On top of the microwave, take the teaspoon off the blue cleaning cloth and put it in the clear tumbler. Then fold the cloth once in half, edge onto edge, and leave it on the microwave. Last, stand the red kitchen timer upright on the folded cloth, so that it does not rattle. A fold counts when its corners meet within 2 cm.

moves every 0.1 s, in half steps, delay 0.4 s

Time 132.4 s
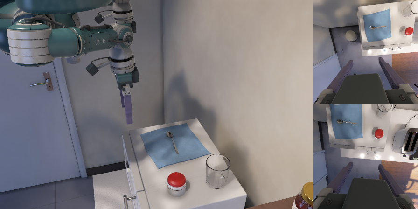C532 R476617425500600500525500403080e438547386 L471604493500600500525500403080e449554543

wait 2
R504502497503506499500
R509502496503516499500
R515506492507526499500
R521508488510536498500
R528514489514544498500e491538496
R531518491515552501500e494534495
R532524494516558504500
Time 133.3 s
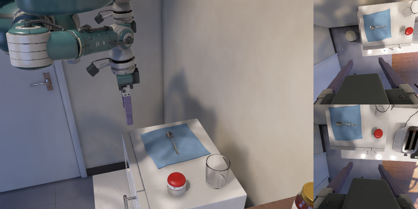C532 R477617425500600501519501402080e437548386 L471604493500600500525500403080e449554543

R532530503521562506500e503562504 Le500498500
R537534512522562509500e511568510
R540540527522560513500e522568518
R541544539521558517500e533566528
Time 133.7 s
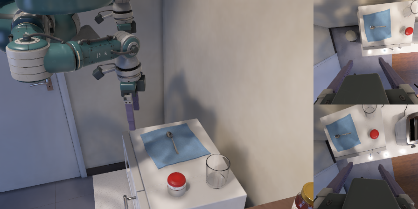C532 R482620423502599511488511401080e436554384 L471604493500600500525500403080e449555543

R541542552519556521500e542562537
R541538565518552522500e549554545
R543532575512546524500e556542553
R545524581507540521500e562530560
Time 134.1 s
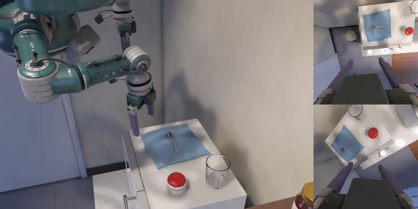C532 R489627426502597525449522417080e437567386 L471604493500600500525500403080e449554543

R544514582501534521500e563518565
R542506582497530519500e562506567
R540496576493526514500e561494566
R540490567488524510500e554486565
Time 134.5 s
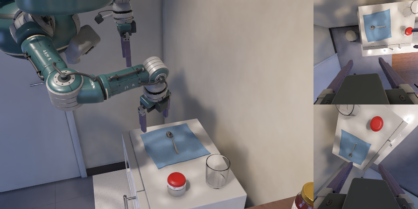C532 R497634438496594535421518441080e447578395 L471604493500600500525500403080e449554543

R538482557486520506500e547478562
R535480547485518504500e539474556
R530478538487516500500e533472546
R526480529487514498500e526472538
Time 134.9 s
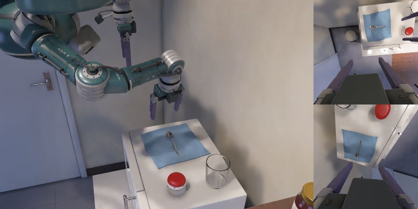C532 R505635454491594533410506458080e459580408 L471604493500600500525500403080e449554543

R522480522487512498500
R517484515492508498500
R510492507495504497500
hold
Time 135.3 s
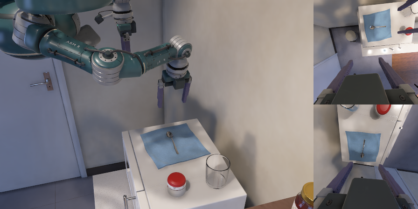C532 R512631463492597525405500469080e468575419 L471604493500600500525500403080e449554543

R500500500
hold
hold
hold
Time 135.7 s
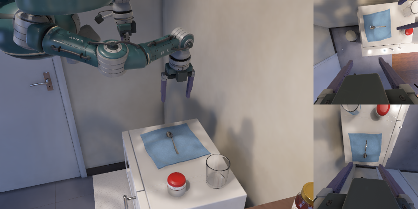C532 R515629465495598520404500473080e470572425 L471604493500600500525500403080e449554543

R500508500e500506500 L500506500e500508500
R500518500e500518500 L500518500e500520500
R500532500e500532500 L500532500e500534500
R500542500e500542500 L500544500e500542500
R500554500e500548500 L500554500e500550500
R500560500e499552502 L500560500e500554500
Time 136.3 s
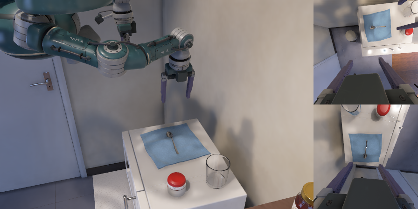C532 R515629465495598520404500473080e470572424 L471605493500600500525500403080e449555543

R500552500e499550502 L500552500e500550500
R500544500e500544500 L500544500e500544500
R500540500e501542498 L500540500e500540500
R500548500e500546500 L500546500e500546500
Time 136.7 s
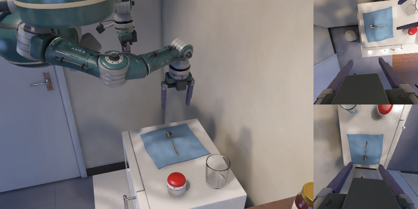C532 R515638465495598520404500473080e470579424 L471614493500600500525500403080e449562543

R500544500e500546500 L500544500e500546500
R500542500e500544500 L500542500e500544500
R500542500e500544500 L500544500e500544500
R500542500e500542500 L500542500e500542500
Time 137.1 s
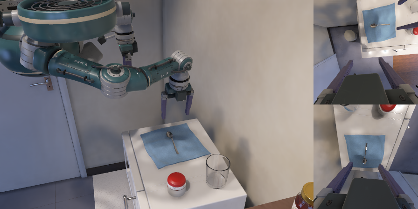C532 R514648465495598520404500473080e470588425 L471623493500600500525500403080e449572543

R500540500e500540500 L500540500e500540500
R500540500e500540500 L500540500e500540500
R500540500e500540500 L500540500e500540500
R500540500e500540500 L500540500e500540500
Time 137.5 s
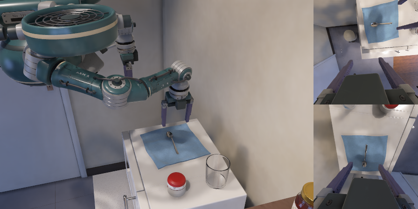C532 R514656465495598520404500473080e470597425 L471632493500600500525500403080e449580543

R500540500e500540500 L500540500e500540500
R500538500e500538500 L500538500e500538500
R500538500e500536500 L500536500e500538500
R500532500e502534501 L500532500e500534500
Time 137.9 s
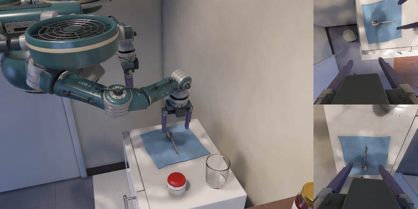C532 R514664465495598520404500473080e470605425 L471639493500600500525500403080e449588543

R500524500e503530499 L500524500e500528500
Re503518499
hold
hold
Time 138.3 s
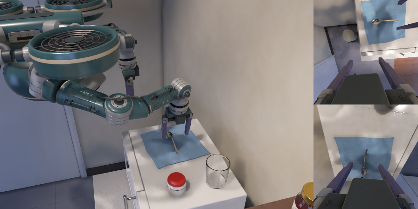C532 R514671465495598520404500473080e470613425 L471647493500600500525500403080e449596543

hold
hold
R500504500500500500460
R500518500500502500460
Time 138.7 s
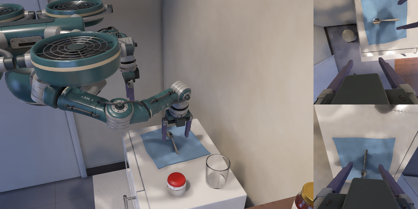C532 R515673465495598520404500473080e470617424 L471649493500600500525500403080e449599543

R503536499502502501460
R503550499
R504554497500500500460
R503546499500500500461
R503534499
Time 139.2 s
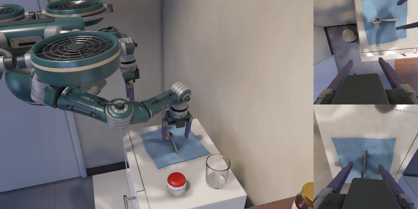C532 R514675465495598520403500474079e470617424 L471649493500600500525500403080e449599543

R503518499
R500508500
hold
hold
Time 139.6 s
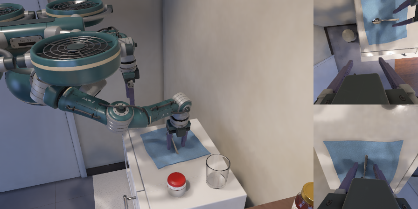C532 R515685465494598521403499474043e470621427 L471649493500600500525500403080e449599543

hold
hold
hold
R500502500
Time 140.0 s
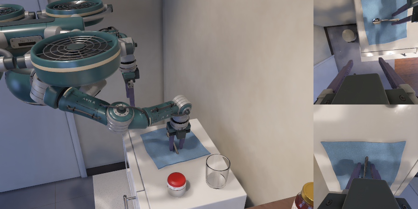C532 R515686465494598521403500474026e469622428 L471649493500600500525500403080e449599543

R500504500
R500506500
R500508500
R500508500
R500500500
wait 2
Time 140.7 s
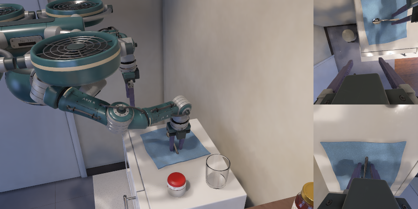C532 R515687465494598521403500474026e469622428 L471649493500600500525500403080e449599543

hold
hold
hold
R500498500
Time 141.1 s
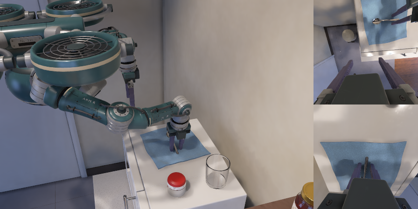C532 R515687465494598521403500474026e469622428 L471649493500600500525500403080e449599543

R500496500500500500492
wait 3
R500500500500500500492
R500500500500500500492
R500500500500500500494
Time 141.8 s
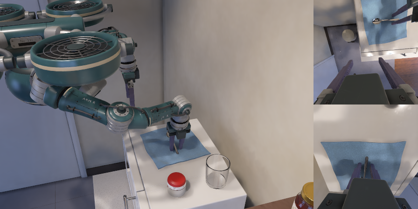C532 R515687465494598521403500474026e469622428 L471649493500600500525500403080e449599543

R500500500500500500496
hold
hold
R500500500500500500497
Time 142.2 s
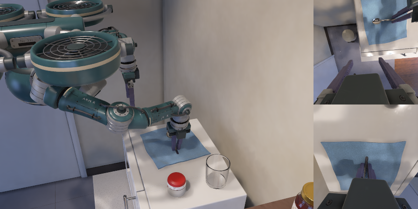C532 R515687465494598521403500474009e469622428 L471649493500600500525500403080e449599543

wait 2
R506476492495496497500 L487500521e496490525
R514448485492492494500 L472500542e491488554
R526418475488488489500 L457500568e484488577
R530406468485484486500 L449500579e475502590
R539406457479478483500 L443502592e466504595
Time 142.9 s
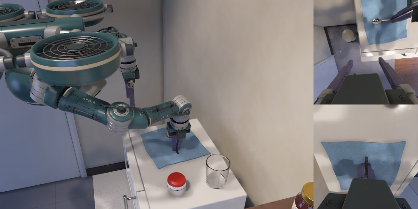C532 R515686465494598520403500474008e469622428 L471649493500600500525500403080e449599543

R546414449476476481500 L440500593e458510593
R550428445476474481500 L443500588e452506586
R551436443476474481500 L449500579
R553440444476474481500 L461500559e461514554
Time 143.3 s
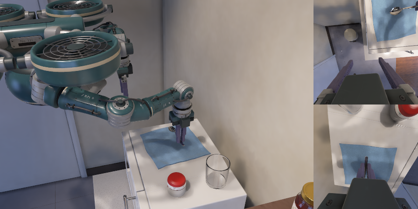C532 R520671460501599511406505465007e471615426 L462649506501600499525499403080e446598556

R555442445475474478500 L472500542e474520534
R556444443475474478500 L484502523e487516516
R553450444475476478500 Le495506506
R552458446475476478500
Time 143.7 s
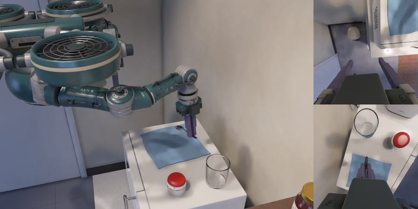C532 R530657449513599497415509449007e473606426 L452649522501600499525499403080e437599573

R552468446475476478500
R554478446474474480500
R553482448474474480500
R553484448477474479500
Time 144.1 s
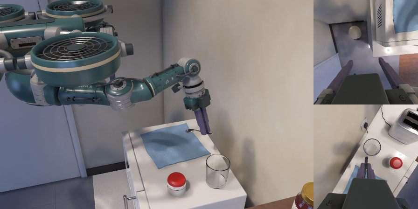C532 R540646438528595485426511433007e473601427 L449649526500600500525500403080e433602578

R552486450477474479500
R548486453477476479500
R544488457478478482500
R535488466483482485500
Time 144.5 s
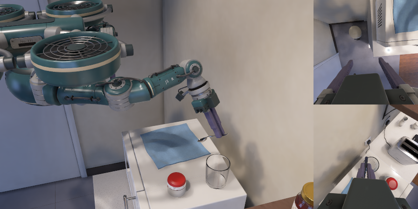C532 R550642428544586476440508420007e473599425 L449649526500600500525500403080e433602578

R526492475489488490500
R513496488494494495500
hold
R500500500
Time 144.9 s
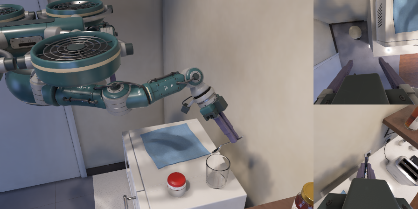C532 R560639419558576472454502411007e472601422 L449649526500600500525500403080e433602578

hold
hold
R496520503500500496500
R490542506497500492500
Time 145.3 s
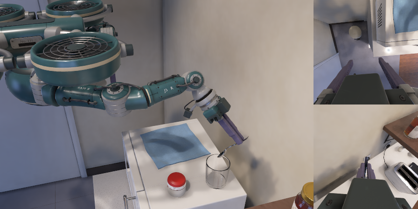C532 R562639417562573471458500409008e471601421 L449649526500600500525500403080e433602578

R483564507496500491500e481528461 L500500500
R482570509496500489500e481530466
R480574508496500489500
R482570509496500489500
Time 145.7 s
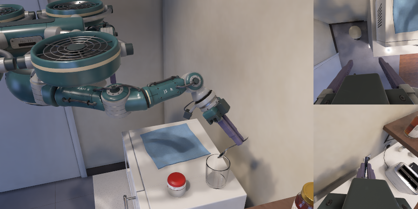C532 R562641417563572471458500409008e471602420 L449649526500600500525500403080e433602578

R485556508496498491500
R489542504496500494523
R495524502
hold
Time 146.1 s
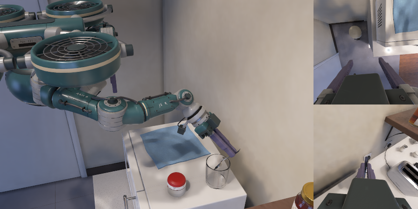C532 R558654419568566469458500409007e468608414 L449649526500600500525500403080e433602578

hold
hold
hold
hold
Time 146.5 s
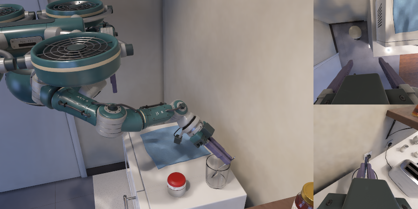C532 R556662420571563467458500409012e466613412 L449649526500600500525500403080e434602578

hold
R491476504
R476456512501496503500
R447456525501486516500
R421480536500474531500
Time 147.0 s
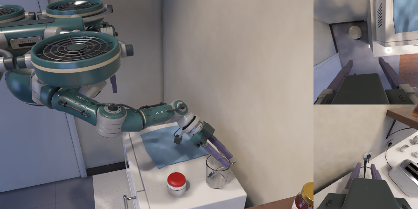C532 R556662420571563467458500409030e466613413 L449649526500600500525500403080e433602578

R403512545500464545500
R398538547501458552500
R393554547503456557500
R393556547503456557500e490492488
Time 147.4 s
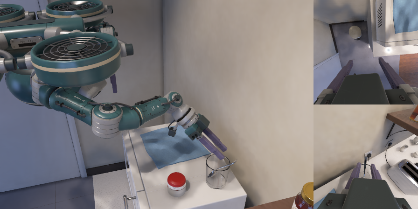C532 R550655423568567472463498407030e465610408 L449649526500600500525500403080e433602578

R392556546503456557500e497494496
R390554545503456557500
R396550542502458555500
R404544539503460548500
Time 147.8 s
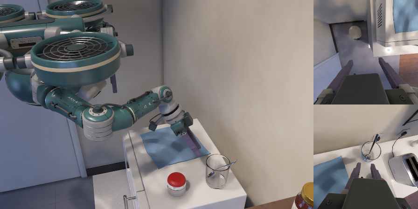C532 R530662432548587488492491401030e460607402 L449649526500600500525500403080e433602578

R425534529503470539500
R447524520502480528500
R472512511501490516500
hold
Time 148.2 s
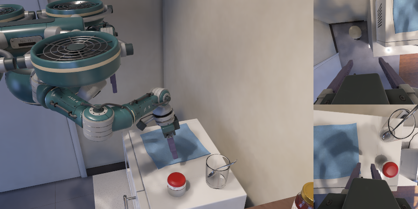C532 R510671440517599498523494403030e460607402 L449649526500600500525500403080e433602578

hold
hold
R500518500500496500496
R497538501500494500500
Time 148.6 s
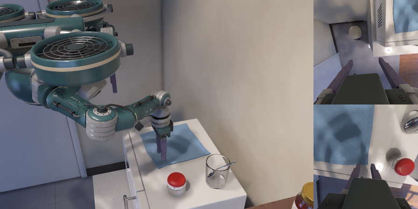C532 R501675443500600500535500406030e462609404 L449649526500600500525500403080e433602578

R496550500500492500500
R498546499500494500500
R498536499
R500526500501498498500
R500518500
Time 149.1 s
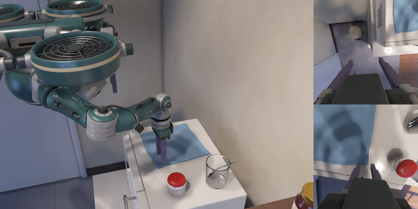C532 R501679443500600500537500407030e462610405 L449649526500600500525500403080e433602578

R500514500500498500494
R499508502
R498504504500500500493
R497502505
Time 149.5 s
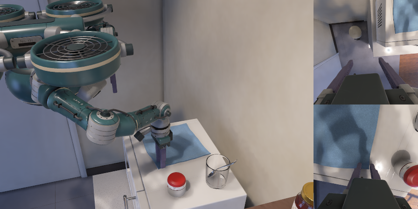C532 R500686443500600500540500408026e462613405 L449649526500600500525500403080e433602578

R496502503500500500496
R497504505
R497504505500500500497
R496504507
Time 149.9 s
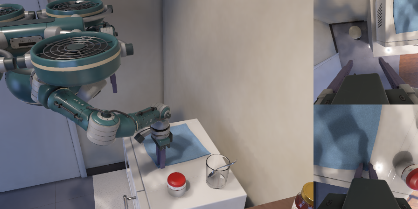C532 R500688444500600500541500409014e462614406 L449649526500600500525500403080e433602578

R496502504500500500497
R496502504
R496504504
hold
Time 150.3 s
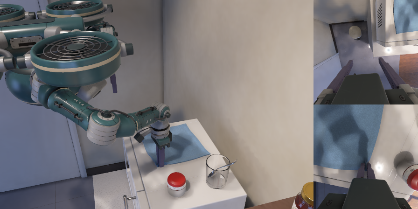C532 R500688444500600500541500409006e462614406 L449649526500600500525500403080e433602578

hold
hold
hold
R496480509500504500500
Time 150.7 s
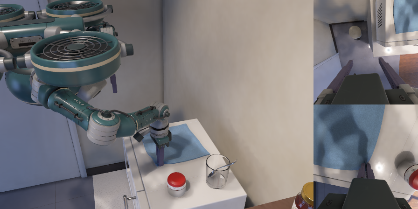C532 R499688445500600500541500409004e462614406 L449649526500600500525500403080e433602578

R491454518500506500500
R487430534500508500500
R482424545499508502500e517466515
R475426563499510502500e521470524
R469438570499510502500
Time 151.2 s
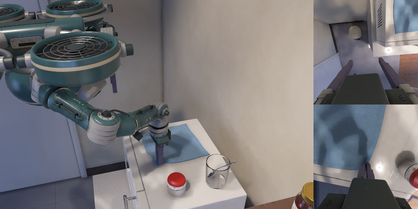C532 R499686446500600500539500408004e462614406 L449649526500600500525500403080e433602578

R465456583500510500500
R464472589502510501500
R462496593502510501500
R462514588502510501500
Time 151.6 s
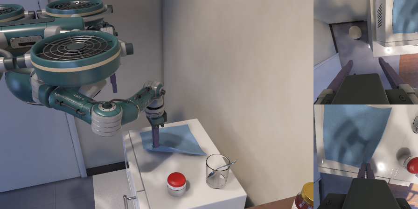C532 R495671456501600500534500406004e464609408 L449649526500600500525500403080e433601578

R466534581500510500500
R469546570500510500500
R478546552500508500500
R486536533
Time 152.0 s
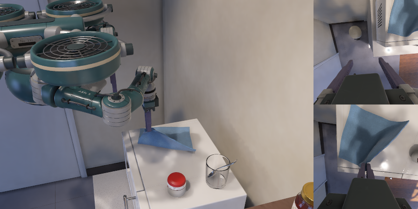C532 R488667473500600500528500404004e470608418 L449649526500600500525500403080e433602578

R494518517502502501500
hold
hold
R500500500
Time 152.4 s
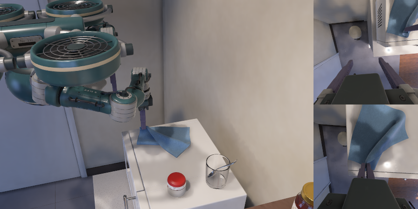C532 R482675485500600499522499402004e473613430 L449649526500600500525500403080e434602578

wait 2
R498502508500506500500
R496506516500512500500
R495506520500516500500
R495508520501516498500
R495508520501516498500e502500519
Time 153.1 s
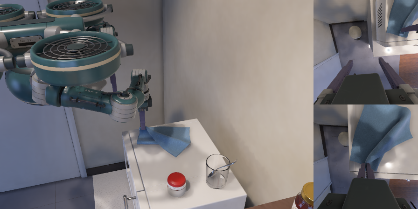C532 R482677487500600500522500402004e473614432 L449649526500600500525500403080e433602578

R495510520500514500500
R496512521500514500500
R495516518500512500500
R495516518500512500500
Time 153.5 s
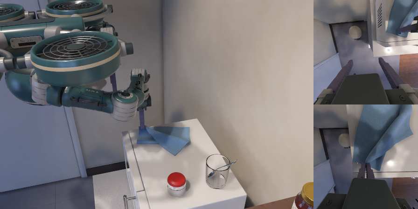C532 R481678490500600500513500401004e473615435 L449649526500600500525500403080e433602578

R497514514502510501500
R499508511
hold
R499500502
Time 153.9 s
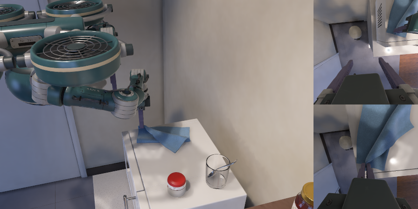C532 R480680494500600500504500400004e473616439 L449649526500600500525500403080e433602578

hold
hold
hold
R499506502498502499500
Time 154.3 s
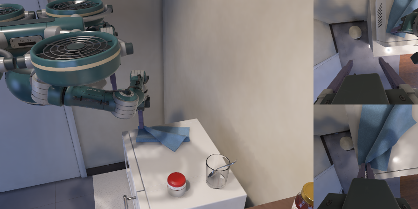C532 R480682496500600500499500400004e472617441 L449649526500600500525500403080e433602578

R498510504
R497514505500504500500
R499512506502504501526
R500508504500502500500
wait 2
